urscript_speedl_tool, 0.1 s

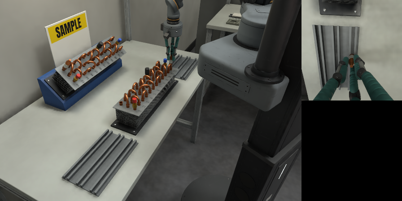R 115 613 1234, 0 100 0, -95 0 -30, 18. Base. Camera 678, 0 60 80, 100 0 0

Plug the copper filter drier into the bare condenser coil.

speedl(in_tool([0.009, 0.004, -0.081, 0.00, 0.00, 0.00]), a=5)
rq_move(255)
set_base([0.000, 0.000, 0.00])
